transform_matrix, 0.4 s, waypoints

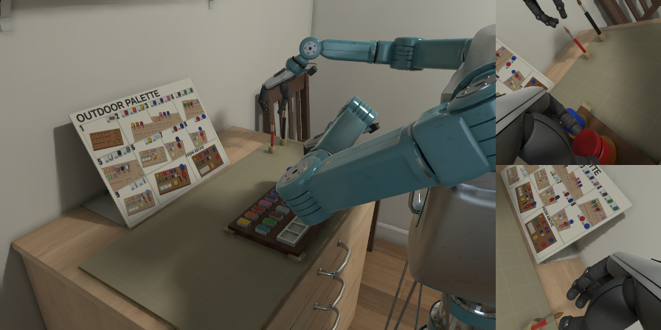R 652 -282 160, 0 0 -100, 87 50 0, 21, tips 15 29 124, 24 65 126, 6 65 125. L 417 -104 76, 0 0 -100, -97 25 0, 20, tips 15 -23 124, 14 -70 125, 6 -44 63. Base. Camera 88 742 554, 49 -75 -45, -84 -55 0
right matrix: -0.499 0.866 -0.003 0.652 0.866 0.499 0.002 -0.282 0.003 -0.002 -1.000 0.160; gripper: 0.021; thumb: 0.015 0.029 0.124; index: 0.024 0.065 0.126; middle: 0.006 0.065 0.125
left matrix: -0.254 -0.967 -0.002 0.417 -0.967 0.254 -0.001 -0.104 0.002 0.002 -1.000 0.076; gripper: 0.020; thumb: 0.015 -0.023 0.124; index: 0.014 -0.070 0.125; middle: 0.006 -0.044 0.063
base: 0.000 0.000 0.000

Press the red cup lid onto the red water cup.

right thumb: 0.015 0.028 0.124; middle: 0.006 0.064 0.125
left matrix: -0.255 -0.967 -0.003 0.418 -0.967 0.255 -0.002 -0.105 0.002 0.002 -1.000 0.061; gripper: 0.004; thumb: 0.017 -0.053 0.114; index: 0.019 -0.040 0.114; middle: 0.007 -0.044 0.063
